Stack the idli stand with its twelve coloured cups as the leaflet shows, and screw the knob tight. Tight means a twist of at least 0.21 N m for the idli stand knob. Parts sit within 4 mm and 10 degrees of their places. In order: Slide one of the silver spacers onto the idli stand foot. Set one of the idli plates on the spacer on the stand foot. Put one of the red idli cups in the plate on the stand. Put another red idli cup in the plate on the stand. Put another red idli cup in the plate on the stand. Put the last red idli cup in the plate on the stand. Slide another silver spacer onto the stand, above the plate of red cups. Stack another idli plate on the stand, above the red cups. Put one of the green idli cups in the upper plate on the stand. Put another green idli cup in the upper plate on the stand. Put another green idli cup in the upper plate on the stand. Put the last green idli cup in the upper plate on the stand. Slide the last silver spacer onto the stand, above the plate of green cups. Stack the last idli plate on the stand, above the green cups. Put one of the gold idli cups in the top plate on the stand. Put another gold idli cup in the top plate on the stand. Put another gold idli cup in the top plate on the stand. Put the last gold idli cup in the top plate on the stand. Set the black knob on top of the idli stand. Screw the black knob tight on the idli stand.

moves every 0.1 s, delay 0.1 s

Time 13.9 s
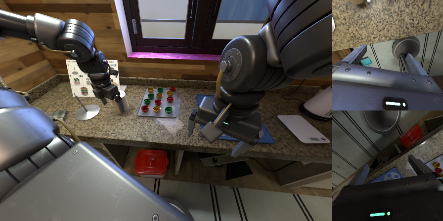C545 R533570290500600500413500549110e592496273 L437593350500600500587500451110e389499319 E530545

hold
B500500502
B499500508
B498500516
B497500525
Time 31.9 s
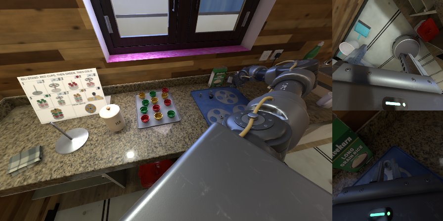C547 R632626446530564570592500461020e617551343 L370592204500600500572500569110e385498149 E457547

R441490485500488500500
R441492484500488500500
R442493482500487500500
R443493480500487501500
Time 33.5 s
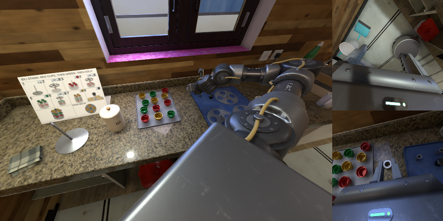C547 R538613410476564573595500532020e617550343 L370592204500600500572500569110e385498149 E457547

R443490478500488500500
R442489478500488500500
R443488479500488500500
R444487479500489500500e456502531
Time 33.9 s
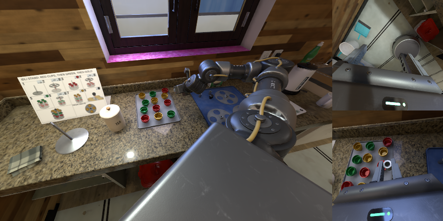C547 R515608400464564568588500547020e604554355 L370592204500600500572500569110e385498149 E457547

R445487478500489500500
R444486478500489500500
R444487477499489500500
R443488477499489500500e446490520
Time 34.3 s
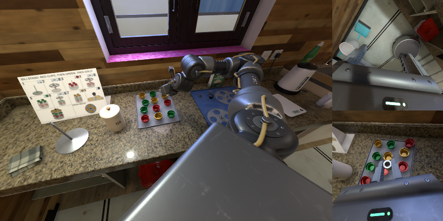C547 R492603391453564561579500561020e585554366 L370592204500600500572500569110e385498149 E457547

R443490476500489500500e446480517
R443491476500489500500e446477514
R444491476500490500500e445484510
R445492476500490500500e448492506
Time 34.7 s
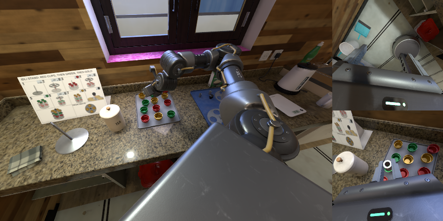C547 R468599381445564553569500572020e563548373 L370592204500600500572500569110e385498149 E457547

R445494475500490500500e448494503
R445494474500490500500
R446493472500491501500
R447493470500491501500
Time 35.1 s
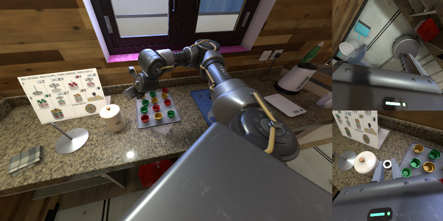C547 R446596371438565545559500581020e541545374 L370592204500600500572500569110e385498149 E457547

R449495470500492500500
R450496471500492500500
R449496471500492500500e454497487
R448497470500492501500e454497485
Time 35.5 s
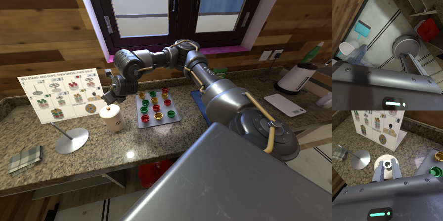C547 R424594358434565537549500587020e521544371 L370592204500600500572500569110e385498149 E457547

R448497468500493501500e454499482
R449499467500493501500
R450501467500493501500e457509480
R450502468500494500500e457512476
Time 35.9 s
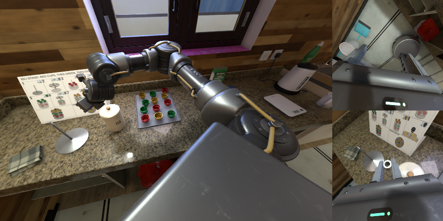C547 R403593345430564530540500592020e502543364 L370592205500600500572500569110e385498149 E457547

R450502469500494500500e459509474
R450504470500495501500e461507472
R451502472500495501500e464504471
R461504478500496501500e474502475
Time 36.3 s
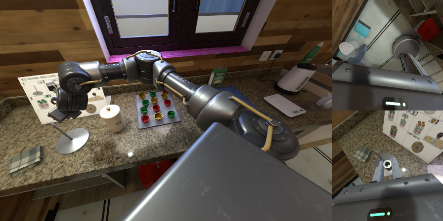C547 R382595332428565525533500595020e485547353 L370593204500600500572500569110e385498149 E457547

R472503485500496501500e481502483
R486503493
hold
hold
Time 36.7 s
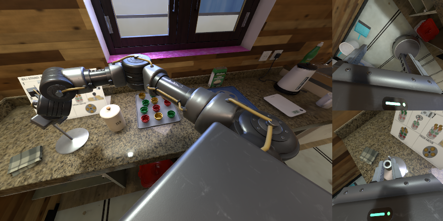C547 R372596326427564522528500596020e477548345 L370592205500600500572500569110e385498149 E457547

hold
hold
R493501503
R485502506
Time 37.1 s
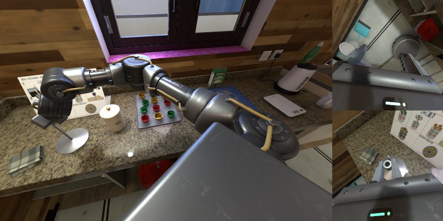C547 R372596327426564522528500596020e477549345 L370592204500600500572500569110e385499149 E457547

R478503509
R477503509
R483504506
R492504502
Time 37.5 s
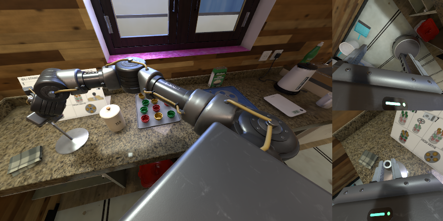C547 R363598330427564521528500596020e473549340 L370592204500600500572500569110e385498149 E457547

R498502501
hold
hold
hold
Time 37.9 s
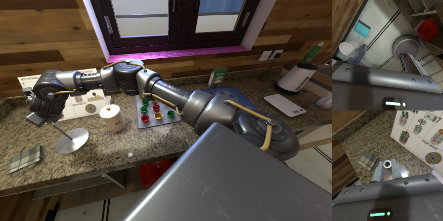C547 R362599330426564522528500596020e471550339 L370592204500600500572500569110e385499149 E457547

R499500500
R499501500
R500503499
R500506499
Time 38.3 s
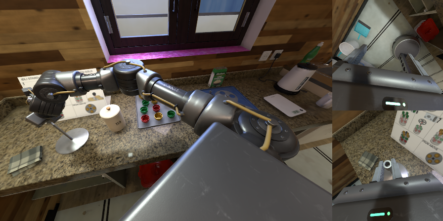C547 R362599330426564522528500596020e471550338 L370592204500600500572500569110e385499149 E457547

R500510499
R500513500
R500515500
R500517500
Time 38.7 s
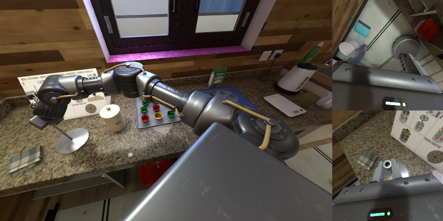C547 R362604330426564522528500596020e471552338 L370592204500600500572500569110e385499149 E457547

R500524500
R500531499
R500537500
R500540500
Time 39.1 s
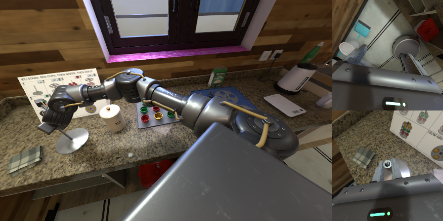C547 R361614330427564522529500596020e471558338 L370592204500600500572500569110e385499149 E457547

R500540500
R500539500
R500539500
R500536500
